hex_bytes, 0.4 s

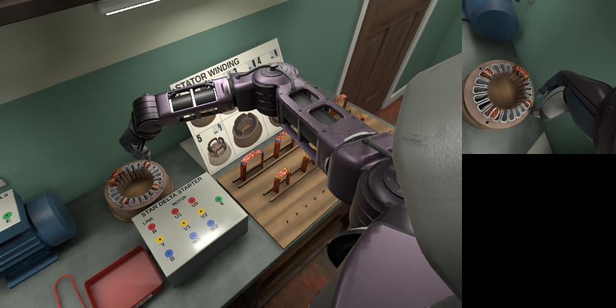R -263 526 479, 8 99 13, -93 3 35, 11, tips 13 23 105, 13 56 105, 5 37 62, -8 34 56, -17 33 50. Base. Camera 674, -3 74 67, 100 4 0

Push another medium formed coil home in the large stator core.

5E44797FD7BA7928FCC4F7FF7DA80080282F800800800800800800800800800800800800800
